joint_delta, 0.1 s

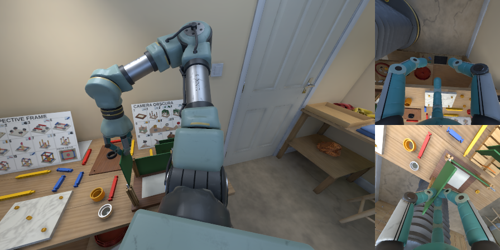R joints -5 126 3 128 -80 74 -13, 330 -369 271, 3 8 -100, -90 -43 -6, 1, tips 0 -10 147, 5 5 146, -6 5 145. L joints 86 38 -79 106 -133 122 86, 481 171 182, 0 0 -100, 50 87 0, 49, tips 0 33 147, 28 -16 146, -28 -16 147. Torso joints 329. Base. Head -80 35. Camera 40 -88 621, 14 -81 -57, -98 -17 0

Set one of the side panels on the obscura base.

R492507506518487484531499t500512494i488492492m511492493 L500500500500500500500499t500501500i500500499m500500500 B500500500
